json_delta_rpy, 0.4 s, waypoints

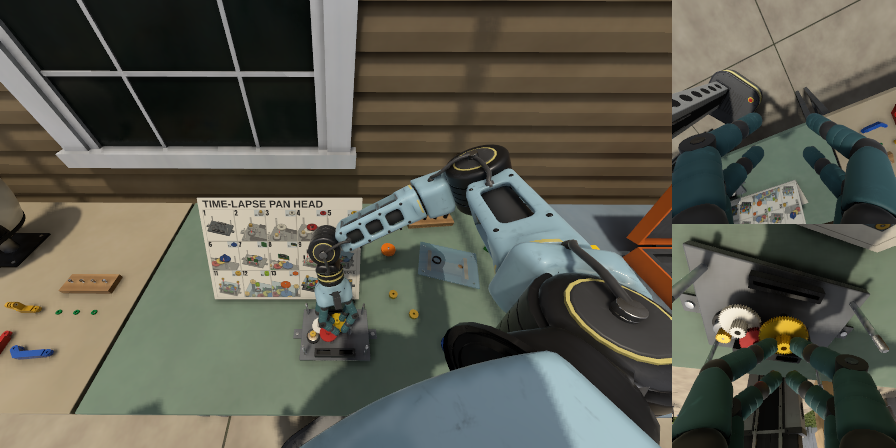R 302 -151 71, -42 10 -90, -26 -97 2, 9, tips 18 -13 130, 19 12 131, -19 9 130, -19 -10 130. L 236 472 372, 0 0 -100, 82 57 0, 40, tips 19 28 131, 19 -28 131, -19 -28 131, -19 27 131. Base. Head -30 48. Camera 120 -38 675, 58 -34 -74, -50 -87 0

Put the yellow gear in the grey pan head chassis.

{"right": {"position": {"x": 0.3, "y": -0.1, "z": -0.4}, "thumb": {"thumb_x": 0.0, "thumb_y": -1.2, "thumb_z": 0.2}, "index": {"index_x": 0.0, "index_y": 0.9, "index_z": 0.0}, "middle": {"middle_x": 0.0, "middle_y": 1.0, "middle_z": 0.0}, "ring": {"ring_x": 0.0, "ring_y": -1.0, "ring_z": 0.0}}, "left": {"position": {"x": 0.2, "y": 0.0, "z": -0.2}, "thumb": {"thumb_x": 0.0, "thumb_y": -0.3, "thumb_z": 0.0}, "index": {"index_x": 0.0, "index_y": -0.4, "index_z": 0.1}, "middle": {"middle_x": 0.0, "middle_y": -0.4, "middle_z": 0.1}, "ring": {"ring_x": 0.0, "ring_y": 1.1, "ring_z": 0.1}}, "base": {"forward": -0.1, "left": 0.0, "turn_left": 0.0}}
